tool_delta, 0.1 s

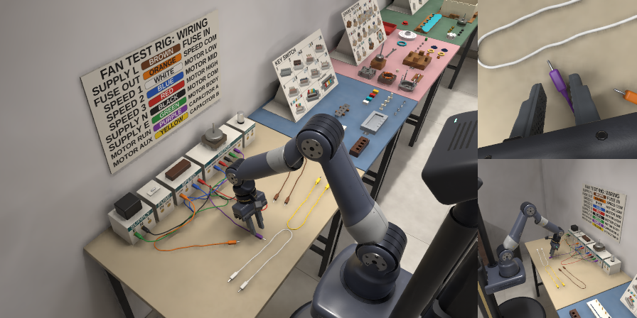R 58 1064 799, 26 93 -27, -72 0 -70, 28. Base. Camera 1906, 0 68 73, 100 0 0

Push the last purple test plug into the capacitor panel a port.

R494499520500500501500 B500500500
